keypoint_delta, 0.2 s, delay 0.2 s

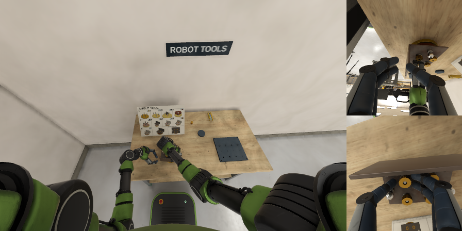R 7 943 327, 0 100 0, -100 0 9, 31, tips 0 -25 145, 12 23 146, -12 24 147. L -130 880 284, 61 79 -8, 13 0 99, 15, tips 0 12 145, 12 -20 147, -12 -20 147. Base. Head 0 52. Camera 1014, 0 78 62, 100 0 0

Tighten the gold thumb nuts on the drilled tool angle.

R500500502505501499496501499t500500500i500500500m500500500 L506500502501500517497500484t500512501i500496500m500496500 E500500
